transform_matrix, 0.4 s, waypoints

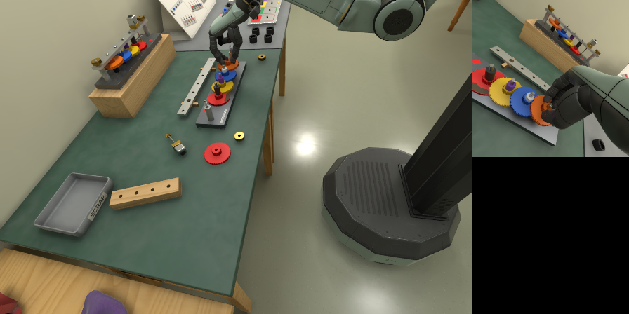R 690 -55 894, 5 0 -100, 100 -2 5, 14, tips 20 39 148, 31 74 150, 8 71 149, -14 49 75. Base. Camera 450 665 1310, 24 -58 -78, -97 -20 -15
matrix: 0.018 0.998 0.055 0.690 1.000 -0.018 -0.001 -0.055 0.000 0.055 -0.999 0.894; gripper: 0.014; thumb: 0.020 0.039 0.148; index: 0.031 0.074 0.150; middle: 0.008 0.071 0.149; ring: -0.014 0.049 0.075
base: 0.000 0.000 0.000

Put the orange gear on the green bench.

matrix: 0.018 0.998 0.057 0.691 1.000 -0.018 -0.001 -0.056 0.000 0.057 -0.998 0.895; gripper: 0.001; thumb: 0.021 0.049 0.146; index: 0.030 0.069 0.148; middle: 0.008 0.068 0.148; ring: -0.014 0.050 0.071
